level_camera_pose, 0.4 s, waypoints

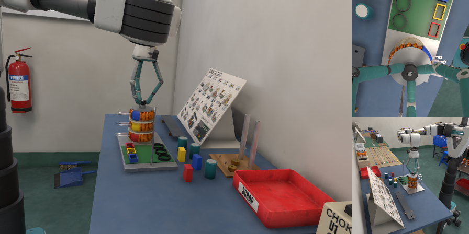R -101 211 927, 0 100 0, -100 0 1, 20, tips 0 -17 198, 11 11 198, -14 10 199. Base. Camera 373, 2 27 96, 100 -9 0
R475553482500600500400500501020t500500500i500500500m500500500 B500500500

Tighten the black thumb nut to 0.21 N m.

R475552482500600500400500502023t500499500i501501500m499500500
